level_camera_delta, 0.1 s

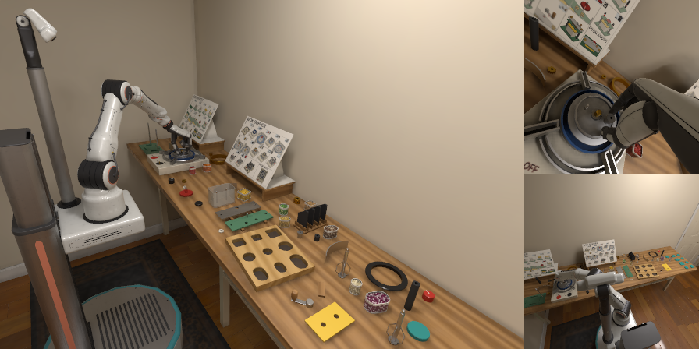R -471 653 1738, 0 100 0, 82 -1 57, 14, tips 22 44 177, 21 97 180, 9 62 105, -14 58 94, -30 55 85. Base. Camera 748, 2 41 91, 100 -5 0

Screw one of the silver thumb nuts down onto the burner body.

R502502484499501500497t499499500i500491498m500500500r500500500l500500500 B500500500
